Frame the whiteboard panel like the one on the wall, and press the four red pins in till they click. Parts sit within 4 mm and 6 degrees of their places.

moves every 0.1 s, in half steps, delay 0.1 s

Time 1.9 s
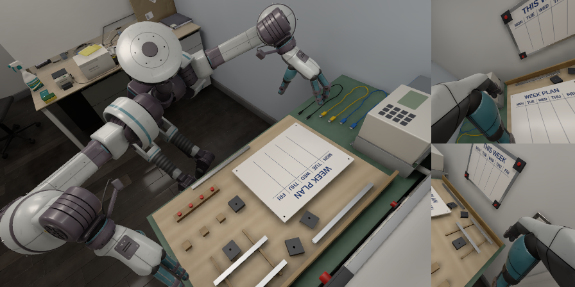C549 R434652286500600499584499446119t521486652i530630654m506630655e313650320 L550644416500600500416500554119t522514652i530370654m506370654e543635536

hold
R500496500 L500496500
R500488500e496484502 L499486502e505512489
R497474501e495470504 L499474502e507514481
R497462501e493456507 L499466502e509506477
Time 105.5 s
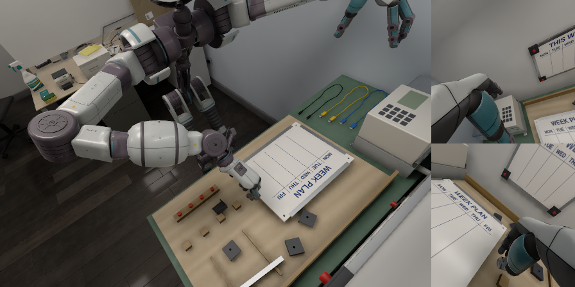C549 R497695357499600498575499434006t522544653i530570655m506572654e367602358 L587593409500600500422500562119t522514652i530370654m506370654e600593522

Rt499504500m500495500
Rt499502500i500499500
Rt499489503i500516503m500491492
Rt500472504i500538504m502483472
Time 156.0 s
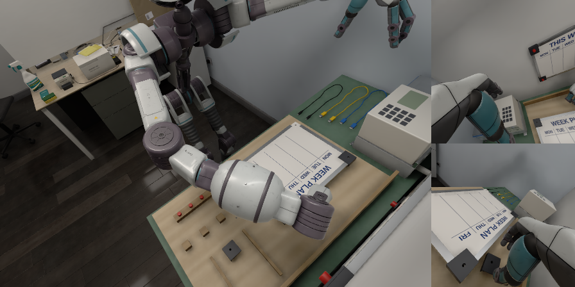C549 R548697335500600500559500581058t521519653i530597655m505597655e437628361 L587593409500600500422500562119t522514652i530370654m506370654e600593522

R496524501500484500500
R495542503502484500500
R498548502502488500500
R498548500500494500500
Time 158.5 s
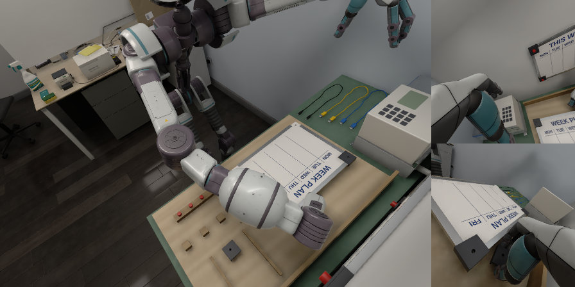C549 R546712335500600501550499587045t521525653i530590655m506590655e443636365 L587593409500600500422500562119t522514652i530370654m506370654e600593522

hold
R502490500
R502472500
R497444504500498500500
R491420506500496500500
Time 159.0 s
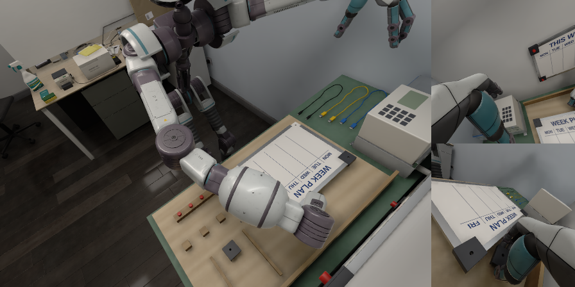C549 R547708336500600501550499587045t521524653i530589655m506590655e443635365 L587593409500600500422500562119t522514652i530370654m506370654e600593522

R471422523498486500500e454454475
R444454548498470502500e436464474
R424484567495458503500e423480475
R417498574497454504500e424490480
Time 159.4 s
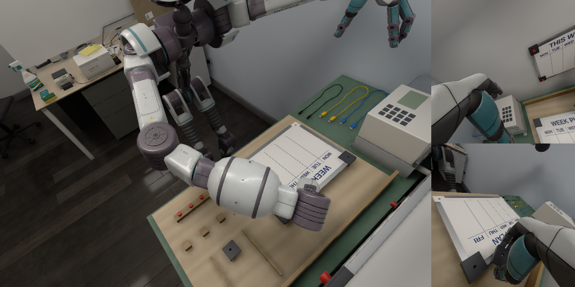C549 R541696340500600498540501592045t521524653i530589655m506590655e433627360 L587593410500600500422500563119t522514652i530370654m506370654e600593522

R416498576498454502500e428488482
R414500575498454502500e434490485
R414500577498454502500e437490488
R414500577498454502500e441492491
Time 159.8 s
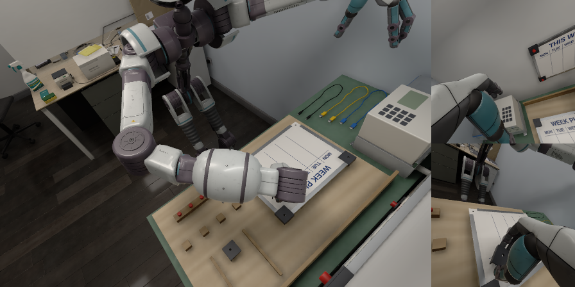C549 R521695357501600493504507600045t521524653i530589655m506590655e417624356 L587593409500600500422500563119t522514652i530370654m506370654e600593522

R414500575498452502500e444492493
R414502575496452501500e446492496
R414502575496454501500e450492497
R414502575498454502500e449492499
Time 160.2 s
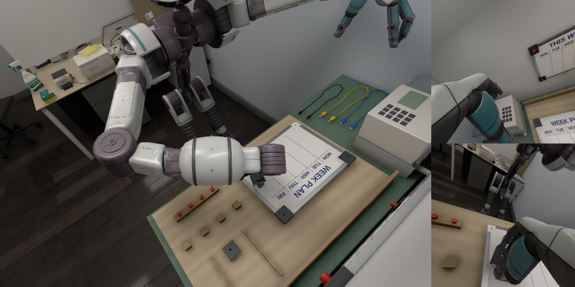C549 R503695372504599489471512595045t521524653i530589655m506590655e404622354 L587593409500600500422500562119t522514652i530370654m506370654e600593522

R414502575498454502500e453494499
R417504574498454500500e457492500
R434516559498464500500
R463530532500480502500t502515497i499491498
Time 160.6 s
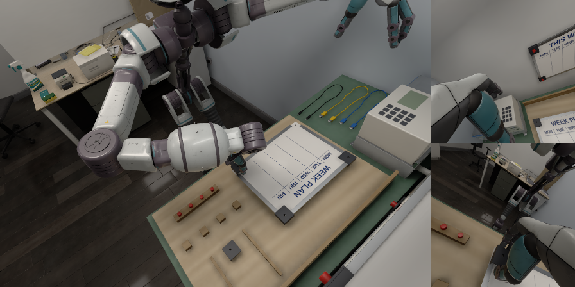C549 R486696386509599487442516580045t521524653i530589655m506590655e393620354 L587593410500600500422500562119t522514652i530370654m506370654e600594522

R488534512502492502500
R497526504
R500510500
hold
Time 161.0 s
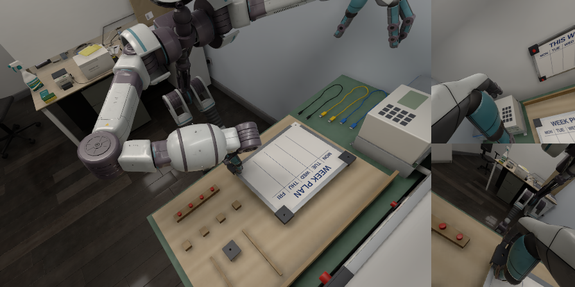C549 R483701389509599488438515577045t522525653i530590654m506590655e391623354 L587593409500600500422500562119t522514652i530370654m506370654e600594522

hold
hold
R500502500
hold
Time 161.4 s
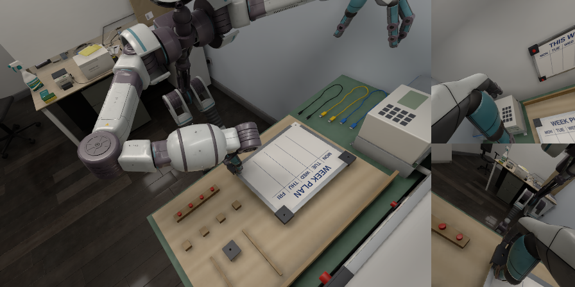C549 R483701389509599488438515577045t522525653i530590654m506590655e391623354 L587593410500600500422500562119t522514652i530370654m506370654e600594522

hold
R502500500
hold
hold
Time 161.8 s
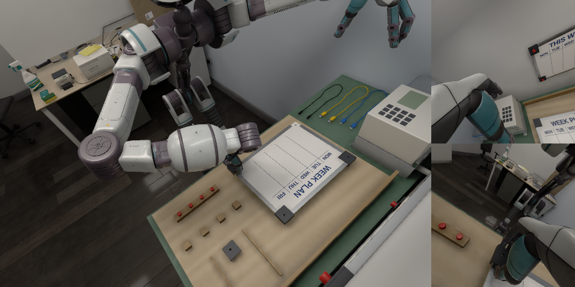C549 R483702389509599488438515577045t522525653i530590654m506590655e392623354 L587593409500600500422500562119t522514652i530370654m506370654e600594522

hold
R500510498498496500500
R501520496498492502500
R503520496
R509510498500496500500
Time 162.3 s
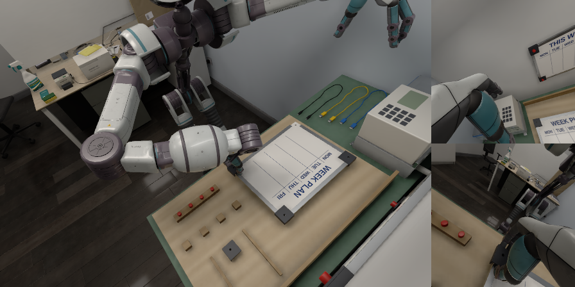C549 R483704388509599487435515575045t522525653i530590654m506590655e393624354 L587593409500600500422500562119t522514652i530370654m506370654e600594522

R511504498
R511502498
hold
hold
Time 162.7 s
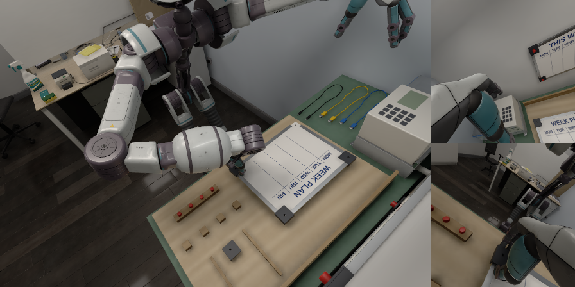C549 R485705388509599488434515574045t522525653i530590654m506590655e395625354 L587593409500600500422500562119t522514652i530370654m506370654e600594522

R500500500
Rt500514498
hold
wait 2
R500498500
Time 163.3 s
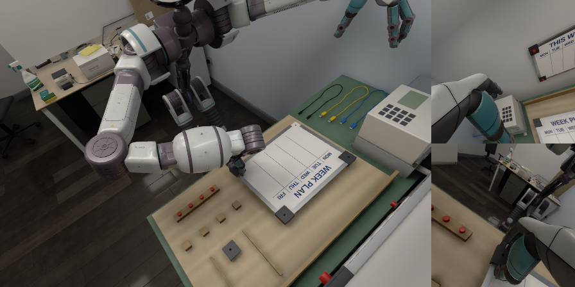C549 R485705388509599487434515574045t521525653i530590654m506590655e395625354 L587593409500600500422500562119t522514652i530370654m506370654e600594522

hold
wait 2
Rt500508499i500495499m500497499
Rt500501500i500499500m500499500
Rt500499500i500501500m500501500
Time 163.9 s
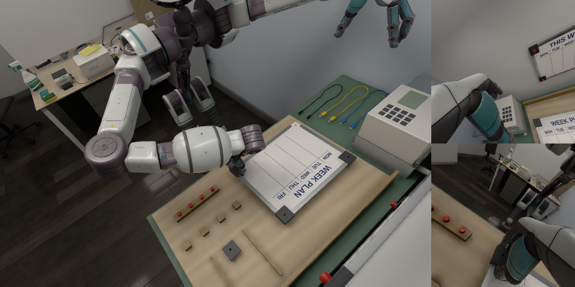C549 R485705388509599487435515574045t521524653i530590654m506590655e395625354 L587593409500600500422500562119t522514652i530370654m506370654e600594522

Ri500501500m500501500
Rt500499500i500501500m500501500
Ri500501500m500502500
Rt500497500i500503500m500503500
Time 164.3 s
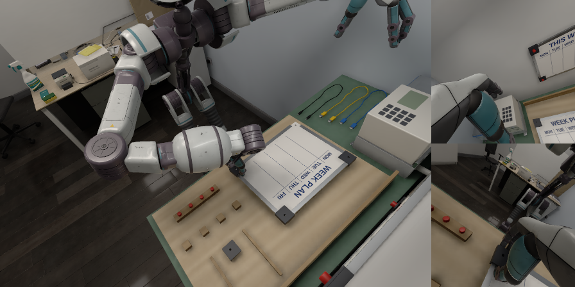C549 R485705388509599487435515574049t521522653i530592655m506592655e395625354 L587593409500600500422500562119t522514652i530370654m506370654e600594522

hold
Rt500499500m500502500
hold
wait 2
R500480502t500498500i500503500m500502500
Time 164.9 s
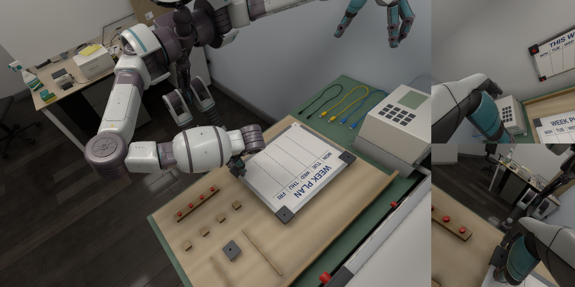C549 R485705388509599487435515574054t521521653i530595655m506595655e395625354 L587593409500600500422500562119t522514652i530370654m506370654e600594522

R499460496e494474499
R497452473i500502500
R492460446502500502500
R489478420505500505500
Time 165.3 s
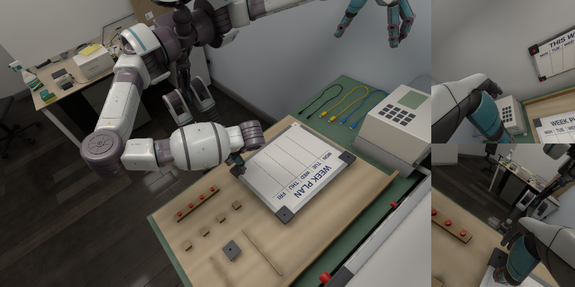C549 R485699387509599487434516574057t521519653i530597655m506597655e394621354 L587593409500600500422500563119t522514652i530370654m506370654e600593522

R490492400e488492500
R488502392504502503500e490494500
R488504392504502503500e498496500
R488502394503500505500e506498499
